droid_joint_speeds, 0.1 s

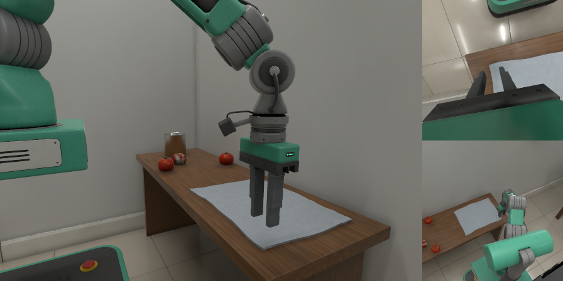R joints 34 29 30 80 0 41 -33, 474 -275 70, -1 1 -100, 0 100 1, 35. Torso joints 267. Camera 179 -619 288, 46 87 -17, 89 -47 -1

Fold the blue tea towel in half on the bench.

[0.00, 0.00, 0.00, 0.00, 0.00, 0.00, 0.00, 0.68, 0.000]
